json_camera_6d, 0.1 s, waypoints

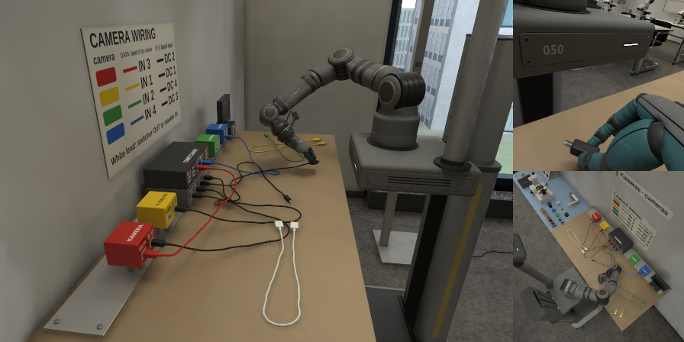R 192 -34 1201, 52 66 55, 41 37 -83, 1, tips 14 30 104, 14 50 105, 5 38 53. Base. Camera 495, 1 -91 -41
{"arm": {"position": [0.192, -0.034, 1.201], "rotation": [0.752, -0.655, 0.075, 0.409, 0.373, -0.833], "gripper": 0.001, "thumb": [0.014, 0.030, 0.104], "index": [0.014, 0.050, 0.105], "middle": [0.005, 0.038, 0.053]}, "base": [0.000, 0.000, 0.000]}

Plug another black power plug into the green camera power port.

{"arm": {"position": [0.168, -0.046, 1.218], "rotation": [0.527, -0.777, 0.344, 0.770, 0.266, -0.580], "gripper": 0.001, "thumb": [0.014, 0.042, 0.101], "index": [0.015, 0.038, 0.101], "middle": [0.005, 0.038, 0.053]}, "base": [0.000, -0.001, 0.000]}
